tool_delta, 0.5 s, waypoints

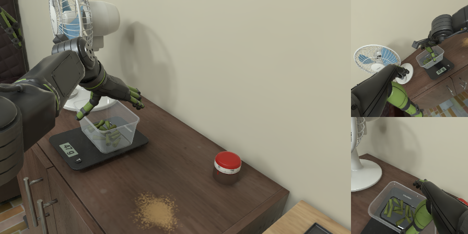R -147 387 686, -18 96 21, 76 0 65, 96, tips 15 -31 112, 21 124 112, 4 124 113, -12 125 110, -30 121 89. L -390 223 645, 0 100 0, -76 0 -65, 96, tips 15 12 123, 21 -106 124, 4 -106 125, -13 -107 122, -28 -104 102. Camera 1283, 4 49 87, 100 -8 0

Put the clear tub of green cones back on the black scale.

R504498483t500500500i500500500m500500500r500500500l500500500 L500500500500500500500
